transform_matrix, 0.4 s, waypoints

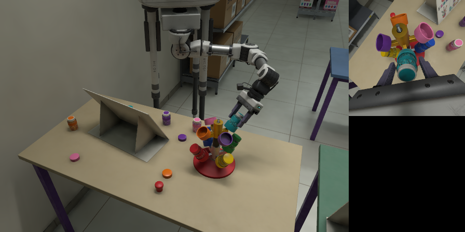R 726 188 233, 15 -55 -82, -96 -26 0, 62. Base. Camera 1608 -149 926, -80 6 -59, 9 100 -2
matrix: 0.213 -0.965 0.153 0.726 -0.794 -0.263 -0.549 0.188 0.570 -0.004 -0.822 0.233; gripper: 0.062
base: 0.000 0.000 0.000

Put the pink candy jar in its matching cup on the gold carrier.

matrix: 0.213 -0.965 0.154 0.719 -0.794 -0.263 -0.548 0.208 0.569 -0.006 -0.822 0.265
